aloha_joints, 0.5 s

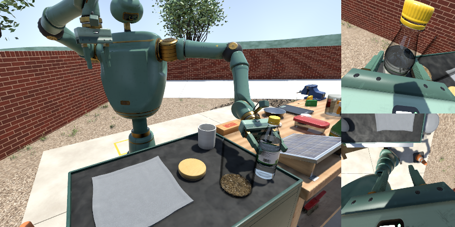R joints 111 -3 -84 73 -116 124 158, 403 79 382, 0 0 -100, 84 -54 0, 56. L joints 72 90 -121 85 -49 -38 173, 406 683 110, 87 36 -35, 38 -92 0, 75. Torso joints 505. Camera 948 513 420, -90 -27 -35, -28 96 -4
[1.252, 1.577, -2.117, 1.488, -0.850, -0.662, 3.022, 0.68, 1.937, -0.059, -1.463, 1.274, -2.026, 2.166, 2.759, 0.51, 0.505]

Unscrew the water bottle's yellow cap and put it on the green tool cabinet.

[1.251, 1.566, -2.116, 1.473, -0.847, -0.657, 3.024, 0.64, 1.937, -0.060, -1.464, 1.273, -2.025, 2.166, 2.758, 0.51, 0.505]
